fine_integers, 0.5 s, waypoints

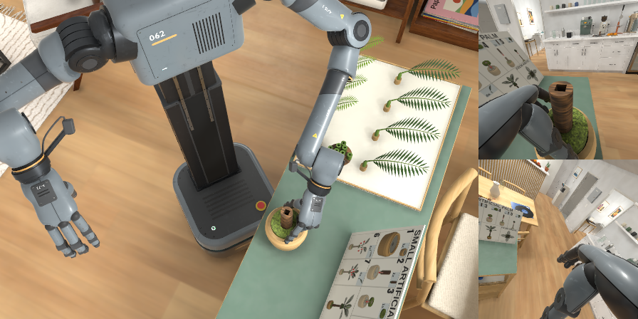R 423 -361 556, 0 0 -100, 100 0 0, 96, tips 17 -13 122, 29 106 123, 6 107 125, -18 107 121. L 486 76 109, -19 -48 -86, -93 37 1, 61, tips 18 6 124, 28 -98 126, 6 -45 64, -13 -42 56. Base. Camera 867 -143 1417, -43 12 -89, 42 90 -8
42346,-36074,55611,-22206,-22211,2,9600,1689,-1264,12196,2906,10597,12349,560,10689,12460,-1797,10679,12108,48641,7580,10892,15009,-21985,4060,6078,1773,608,12391,2820,-9767,12582,560,-4474,6385,-1348,-4195,5634,0,0,0

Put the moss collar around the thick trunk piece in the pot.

42355,-36069,55622,-22213,-22210,-2,9600,1683,-1259,12197,2905,10594,12350,560,10686,12460,-1797,10676,12109,48582,7623,10938,15022,-21988,4089,6594,1657,1109,12238,2815,-9913,12582,560,-4476,6376,-1335,-4199,5626,-2,1,-3
